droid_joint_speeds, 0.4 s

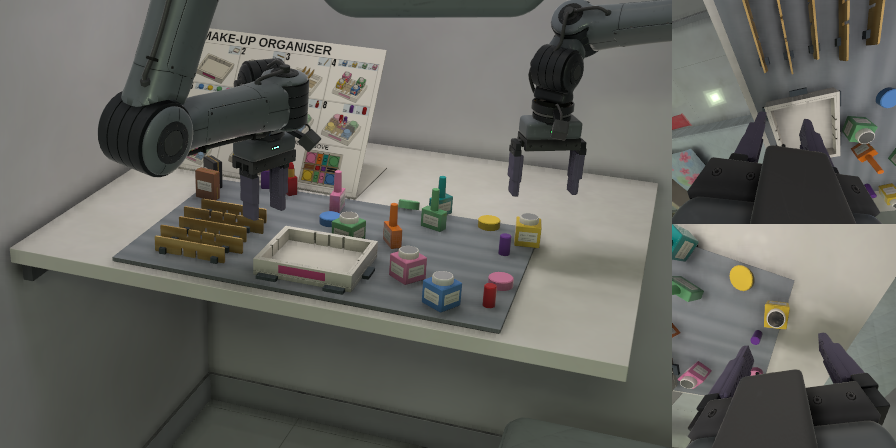R joints 9 59 -44 120 -76 -43 129, 258 -296 126, 0 0 -100, 0 -100 0, 94. L joints -21 23 -39 122 61 -94 22, 230 186 116, 0 0 -100, 62 -78 0, 50. Torso joints 585. Base. Camera -1319 312 767, 90 -14 -40, -14 -99 3

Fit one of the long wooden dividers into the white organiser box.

[0.00, 0.00, 0.00, 0.00, 0.00, 0.00, 0.00, 0.00, 0.05, -0.27, 0.50, -0.21, 0.15, -0.06, -0.14, 0.47, 0.000, 0.000, 0.000, 0.000]
